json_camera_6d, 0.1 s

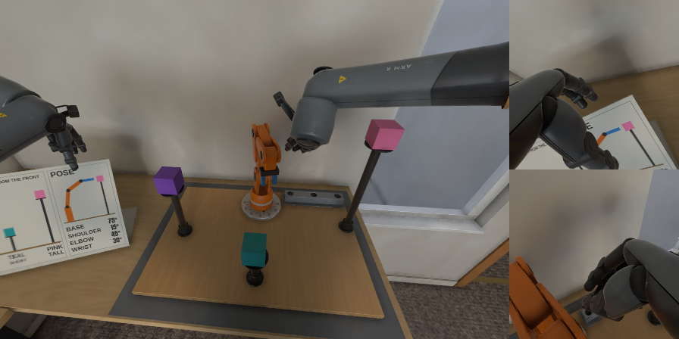R 107 -68 599, -38 35 86, 79 -36 49, 4, tips 17 36 124, 24 57 124, 6 56 124, -13 40 67. L -510 -38 594, 1 81 59, 48 52 -71, 82, tips 16 3 124, 28 -96 125, 6 -96 125, -13 -40 66. Base. Head 1 36. Camera 620, 0 -81 -59
{"right": {"position": [0.107, -0.068, 0.599], "rotation": [-0.483, -0.865, 0.136, 0.791, -0.364, 0.492], "gripper": 0.004, "thumb": [0.017, 0.036, 0.124], "index": [0.024, 0.057, 0.124], "middle": [0.006, 0.056, 0.124], "ring": [-0.013, 0.040, 0.067]}, "left": {"position": [-0.510, -0.038, 0.594], "rotation": [0.879, -0.285, 0.382, 0.476, 0.517, -0.711], "gripper": 0.082, "thumb": [0.016, 0.003, 0.124], "index": [0.028, -0.096, 0.125], "middle": [0.006, -0.096, 0.125], "ring": [-0.013, -0.040, 0.066]}, "base": [0.000, 0.000, 0.000], "head": [0.011, 0.633]}

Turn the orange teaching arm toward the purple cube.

{"right": {"position": [0.098, -0.063, 0.600], "rotation": [-0.483, -0.865, 0.136, 0.791, -0.364, 0.492], "gripper": 0.004, "thumb": [0.017, 0.036, 0.124], "index": [0.024, 0.058, 0.125], "middle": [0.006, 0.057, 0.124], "ring": [-0.013, 0.041, 0.067]}, "left": {"position": [-0.510, -0.038, 0.594], "rotation": [0.879, -0.285, 0.382, 0.476, 0.517, -0.711], "gripper": 0.082, "thumb": [0.016, 0.002, 0.124], "index": [0.028, -0.096, 0.125], "middle": [0.006, -0.096, 0.125], "ring": [-0.013, -0.040, 0.066]}, "base": [0.000, 0.000, 0.000], "head": [0.012, 0.633]}
